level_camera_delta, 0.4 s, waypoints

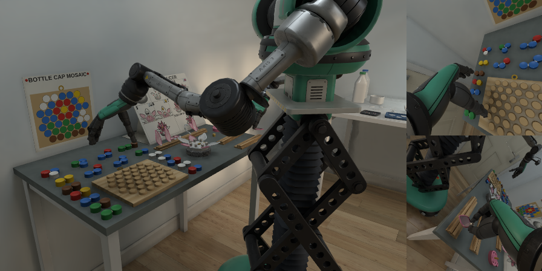R 243 410 1346, -23 97 4, -47 -7 -88, 0, tips 15 36 125, 16 58 126, 7 44 68, -10 41 59, -22 40 54. L -270 310 868, 0 100 0, 100 0 0, 96, tips 15 12 123, 21 -106 124, 4 -106 125, -13 -107 122, -28 -104 102. Base. Camera 476, 0 32 95, 100 -1 0

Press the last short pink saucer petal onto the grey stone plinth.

R406472435500453489500t502506498i501493498m500500500r500500501l500500500 L500500500500500500500 B500500500
